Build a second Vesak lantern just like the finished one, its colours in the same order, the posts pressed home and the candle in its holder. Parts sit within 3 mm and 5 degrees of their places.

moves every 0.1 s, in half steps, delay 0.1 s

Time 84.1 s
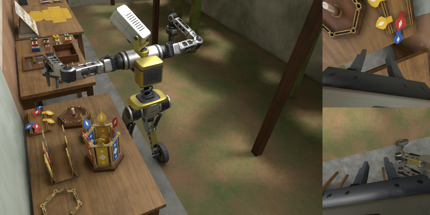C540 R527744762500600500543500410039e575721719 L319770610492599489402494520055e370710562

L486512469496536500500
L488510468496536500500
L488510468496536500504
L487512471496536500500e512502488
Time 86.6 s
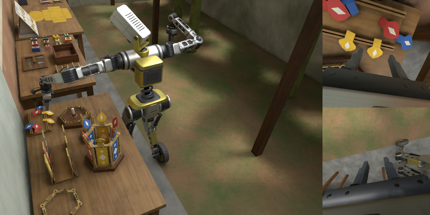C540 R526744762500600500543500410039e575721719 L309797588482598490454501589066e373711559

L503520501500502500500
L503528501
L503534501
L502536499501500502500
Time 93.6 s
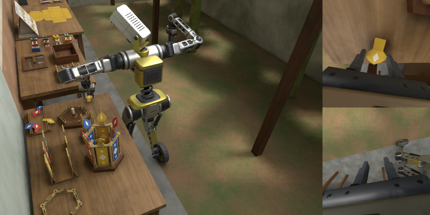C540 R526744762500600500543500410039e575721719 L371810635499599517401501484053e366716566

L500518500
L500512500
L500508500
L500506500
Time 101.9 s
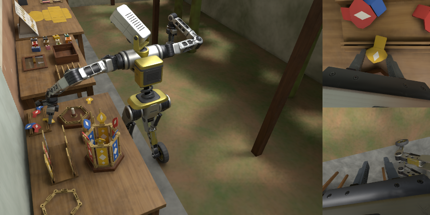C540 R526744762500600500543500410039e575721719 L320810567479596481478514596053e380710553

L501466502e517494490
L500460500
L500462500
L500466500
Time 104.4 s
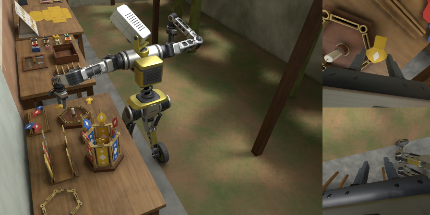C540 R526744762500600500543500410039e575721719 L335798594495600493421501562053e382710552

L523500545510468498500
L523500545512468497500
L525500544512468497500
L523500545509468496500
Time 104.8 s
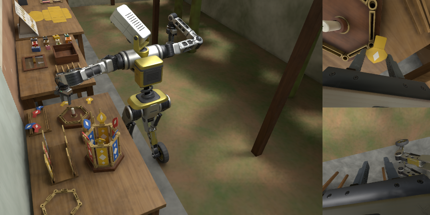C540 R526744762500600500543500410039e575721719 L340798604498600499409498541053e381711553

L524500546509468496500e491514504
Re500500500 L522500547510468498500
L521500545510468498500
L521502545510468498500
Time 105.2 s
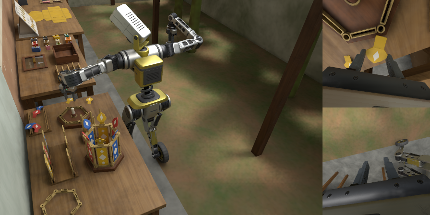C540 R526744762500600500543500410039e575720719 L345798613499600506402498518053e379713554

L521500545512468497500
L521504541510468498500
L518510538508474498500
L514518531507480497500
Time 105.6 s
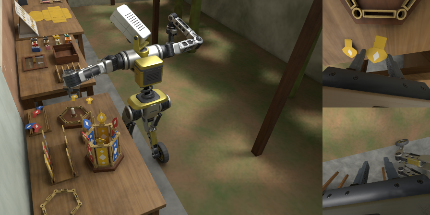C540 R526744762500600500543500410039e575721719 L349798623499599513400499494053e377715555

L508530518505486497500
L504542509502492499500
L502546504
L501544502
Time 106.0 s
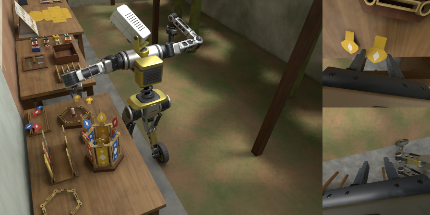C540 R526744762500600500543500410039e575721719 L352804627498599517401501483053e373716558

L499534498
L499526498
L500518500
L500512500
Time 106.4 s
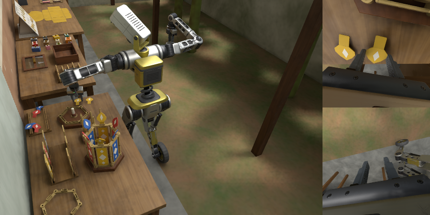C540 R526744762500600500543500410039e575721719 L352812628498599516401501483053e369716562

L500508500
hold
L500502500
hold
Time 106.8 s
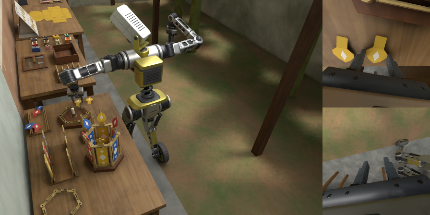C540 R526744762500600500543500410039e575721719 L352814628498599516401501483053e368717563

hold
hold
L500500500500500500514
L500500500500500500511
hold
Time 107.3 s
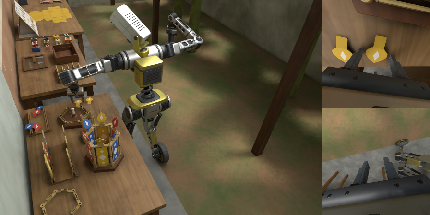C540 R526744762500600500543500410039e575721719 L352814628498599516401501483066e368717563

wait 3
L500496500
L500490500
L497478499
L495466498
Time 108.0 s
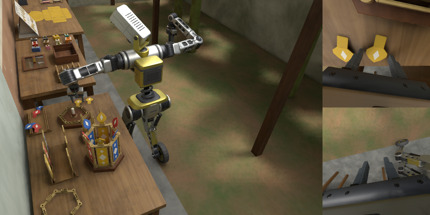C540 R526744762500600500543500410039e575721719 L352813628498599516401501483064e369716563

L489450494
L480440490
L471434485e531498472
L466436478500500500503
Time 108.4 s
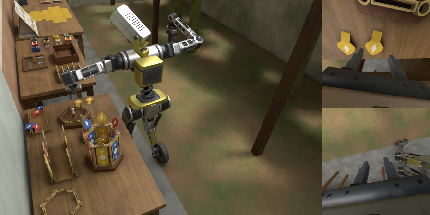C540 R526744762500600500543500410039e575721719 L349803626498599516401501483064e373715558

L464446464499498503500
L464460451495496504496
L464476435494496505500
L464490422494496505496e537496476
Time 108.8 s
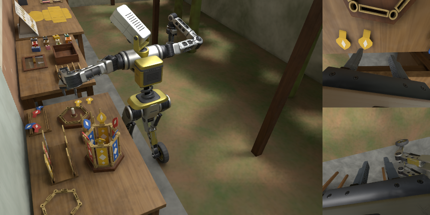C540 R526744762500600500543500410039e575721719 L342792619496599515402499482062e380714553

L466498417494494507500
L468500416493494508496
L467500414492494506500
L467500414492494506496e528498485
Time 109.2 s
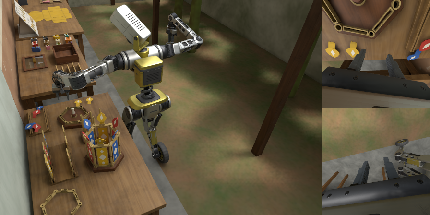C540 R526744762500600500543500410039e575721719 L334790602491599511402494479054e388712549

Re500500500 L467498414493494508500
L467498414493494508496
L467498414493494508500
L465496415493494508496
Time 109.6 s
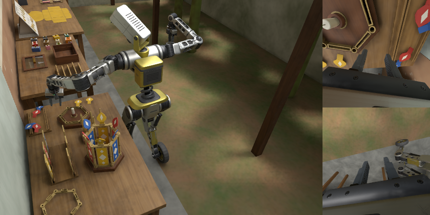C540 R526744762500600500543500410039e575721719 L327790584486599505404488475046e393713546

R500500500 L467498414492494506500
L467498414492494506496
L467498414493494508500
L467498414493494508496
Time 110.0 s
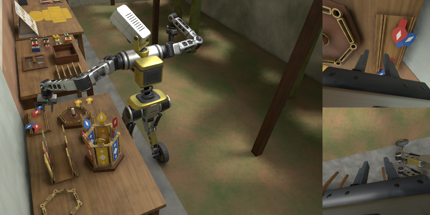C540 R526744762500600500543500410039e575721719 L320789565482598499406482472038e395712545

L469502419493496508500
L472506429492496506500
L474516444494496505500
L477526460
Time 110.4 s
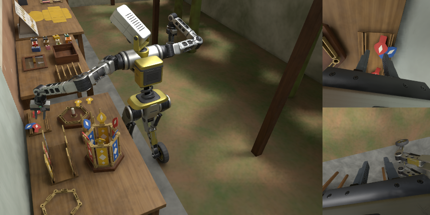C540 R526744762500600500543500410039e575721719 L314790548477597493408476470034e394714545

L483536477499498503500
L488536488498498501503
L493528494
L495518498500500500497
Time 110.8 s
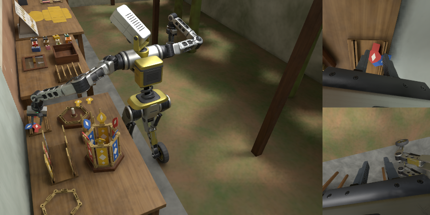C540 R526744762500600500543500410039e575721719 L310797542476597491409474468035e390717547

hold
hold
hold
hold
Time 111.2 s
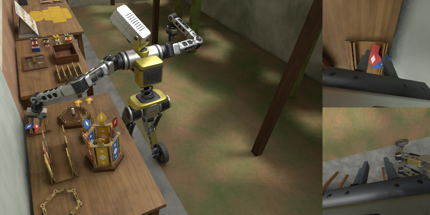C540 R527744762500600500543500410039e575721719 L309799542476597491409474469032e389719547

hold
L500504500
L500510500498500501503
L496518502499500503500
L494524501499500503495
L493528499499500503500
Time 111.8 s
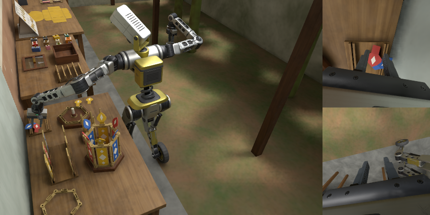C540 R527744762500600500543500410039e575721719 L309801542475596491409473469035e389719548

L495528498499500503500
L495524498
L495520498
L495516498
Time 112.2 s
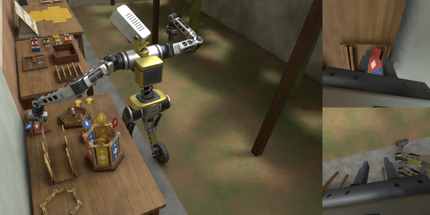C540 R526744762500600500543500410039e575721719 L308807542473596490409472469030e387722549

L497512499
L497508499
L498506501
hold
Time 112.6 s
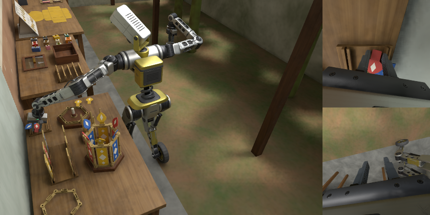C540 R527744762500600500543500410039e575721719 L307809541473596490409472469030e385723550

hold
hold
L500500500500500500496
hold
L500500500500500500496
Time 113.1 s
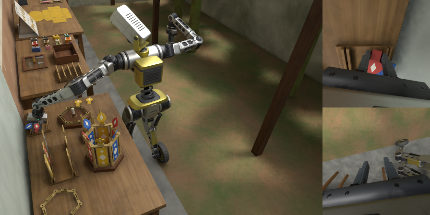C540 R526744762500600500543500410039e575721719 L307810542473596490409472469029e385724550

L500500500500500500496
L500500500500500500496
L500500500500500500496
hold
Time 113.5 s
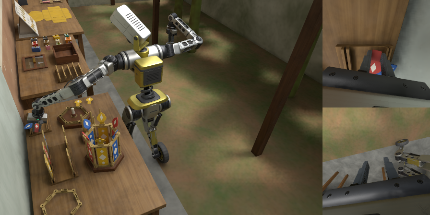C540 R526744762500600500543500410039e575721719 L307810542473596490409472469024e385724550

L500500500500500500496
L500500500500500500505
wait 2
L500498500
L500496500
L500490500
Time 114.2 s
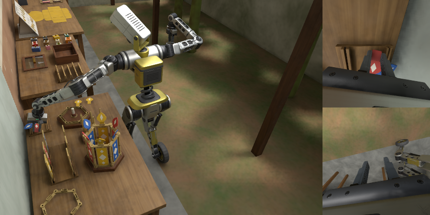C540 R526744762500600500543500410039e575721719 L307809542473596490409472469023e385724550

L500484500
L502478499
L504472500
L507464501
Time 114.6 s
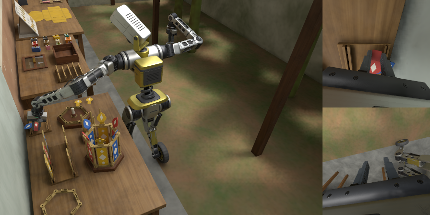C540 R526744762500600500543500410039e575721719 L307806542473596490409472469023e386722549

L508460503
L509462505
L506466504
L503476503
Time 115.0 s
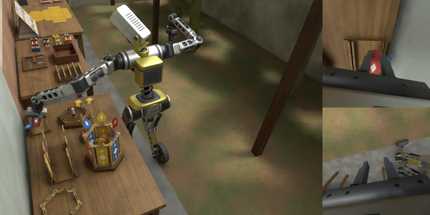C540 R527744762500600500543500410039e575721719 L309798542473596490409471469023e390718547

L503486501
L502494499
hold
hold
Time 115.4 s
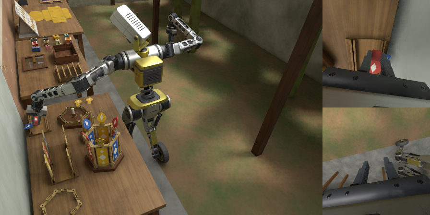C540 R527744762500600500543500410039e575721719 L309795542473596490409472469023e391716547

hold
L502500510e505506497
L507502521501502497500
L515502537501502493500
L521502554502504490500
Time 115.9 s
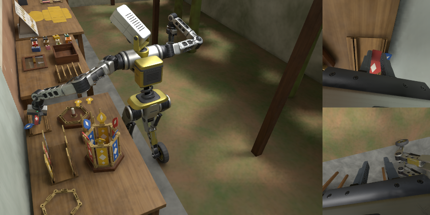C540 R526744762500600500543500410039e575721719 L310795545474596491409472469023e392717546

L526504572501506488500
L529504581502508486500
L530504583501506484500
L531504582502506486500
